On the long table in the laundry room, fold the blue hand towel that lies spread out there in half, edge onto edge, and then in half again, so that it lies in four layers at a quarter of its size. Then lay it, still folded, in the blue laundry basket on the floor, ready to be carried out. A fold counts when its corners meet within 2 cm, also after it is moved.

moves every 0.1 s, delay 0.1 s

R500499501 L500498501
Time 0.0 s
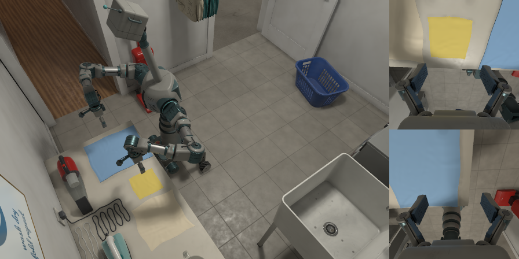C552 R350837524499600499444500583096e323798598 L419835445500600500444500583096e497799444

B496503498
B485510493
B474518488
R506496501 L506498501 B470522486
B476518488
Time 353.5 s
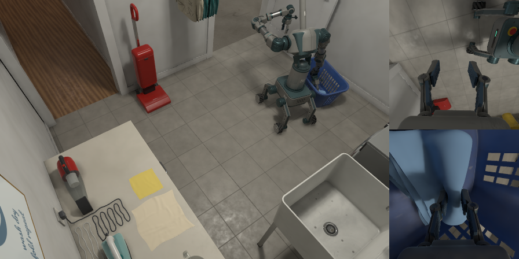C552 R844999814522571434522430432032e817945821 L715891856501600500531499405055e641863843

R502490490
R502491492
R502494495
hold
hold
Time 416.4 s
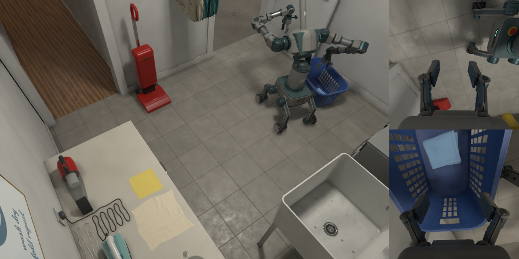C552 R832976823500600500404500473091e866875768 L715891856501600500531500405055e641864843

R499492500e498503497
Re500503501
R500498499
hold
hold
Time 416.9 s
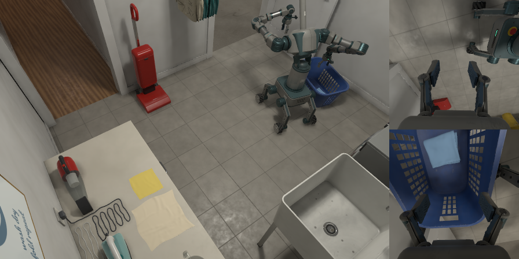C552 R831973823500600500404500472091e864875763 L715891856501600500531500405055e641864843

hold
hold
hold
hold
hold
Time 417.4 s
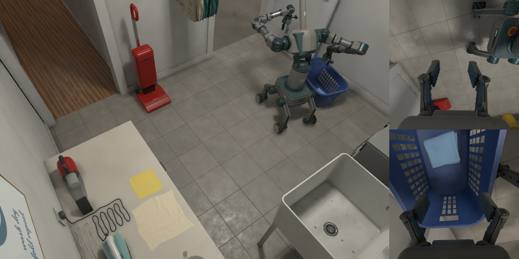C552 R831973823500600500404500472091e864875763 L715891856501600500531500405055e641864843

hold
hold
hold
hold
hold
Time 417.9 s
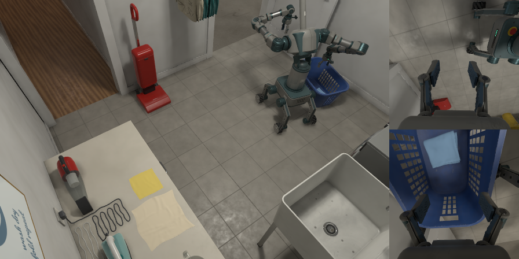C552 R831973823500600500404500472091e864875763 L715891856501600500531500405055e641864843

done
